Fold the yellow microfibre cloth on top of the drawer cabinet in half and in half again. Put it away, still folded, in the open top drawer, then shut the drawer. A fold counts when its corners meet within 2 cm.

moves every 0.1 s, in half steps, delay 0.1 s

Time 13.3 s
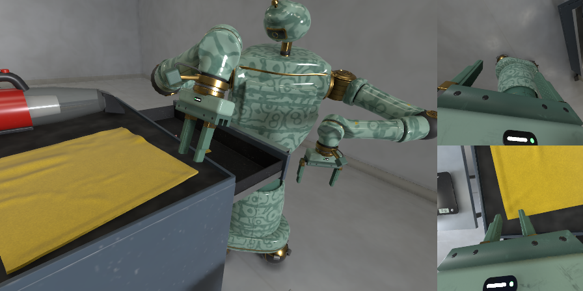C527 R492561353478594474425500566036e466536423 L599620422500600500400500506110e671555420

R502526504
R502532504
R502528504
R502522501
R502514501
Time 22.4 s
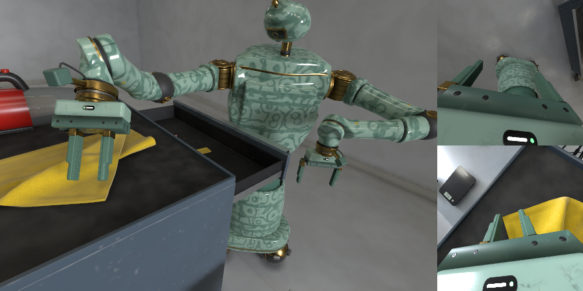C527 R452562328505581441400501493036e458543428 L599620422500600500400500506110e671555420

hold
hold
R505514507504500501500
R509526514507498501500
R509532514507498501500
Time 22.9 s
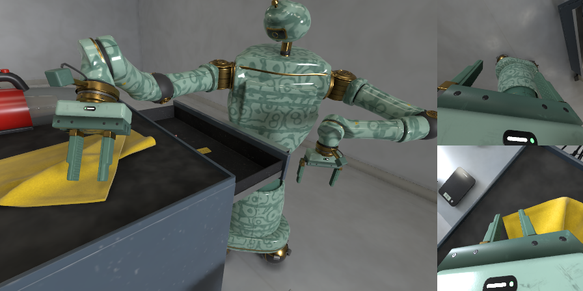C527 R452563328504581441400500494036e458544428 L599620422500600500400500506110e671555420

R506528511506500500500
R503522505
R502514501
hold
R500502503
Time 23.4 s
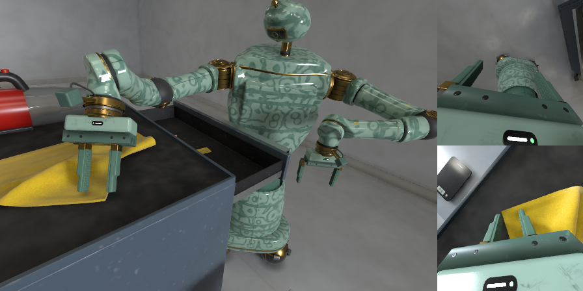C527 R454569330504583444400500493036e457548429 L599620422500600500400500506110e671555420

hold
hold
R500502500500500500492
hold
R500502500503500500492
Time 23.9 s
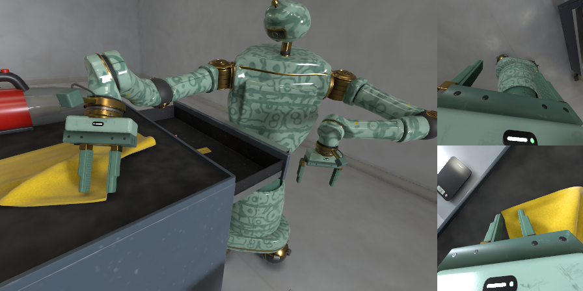C527 R454569330504583444400500493028e457548429 L599620422500600500400500506110e671555420

R499502502
R502502501500500500492
hold
R500502500500500500495
hold
